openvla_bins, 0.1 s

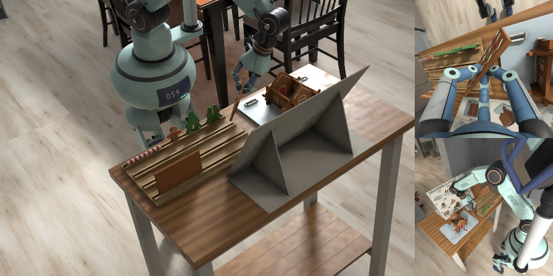R 115 -158 1702, -31 69 65, 93 35 6, 1, tips 0 -13 146, 4 4 145, -6 5 144. Base. Camera 1080, -12 -77 -62

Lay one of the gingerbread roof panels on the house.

137 124 129 128 114 125 35 128 128 128 128 128 128 128 128 128 128 128 128
